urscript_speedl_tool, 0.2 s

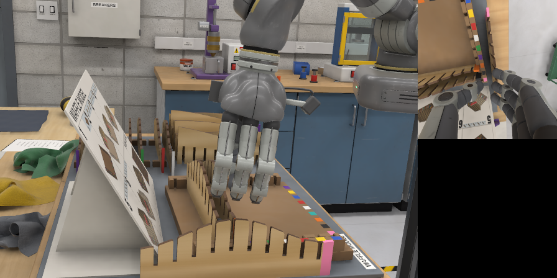R 57 267 715, -11 99 -8, -1 -8 -100, 16, tips 0 -20 176, 30 18 178, 0 18 178, -30 19 178. Base. Camera 428, 1 27 96, 100 -5 0

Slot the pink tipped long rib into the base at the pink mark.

speedl(in_tool([0.019, 0.061, 0.027, -0.07, 0.07, -0.52]), a=5)
rq_move(229)
set_thumb([0.000, 0.000, 0.000])
set_index([0.000, 0.000, 0.000])
set_middle([0.000, 0.000, 0.000])
set_ring([0.000, 0.000, 0.000])
set_base([0.000, 0.000, 0.00])
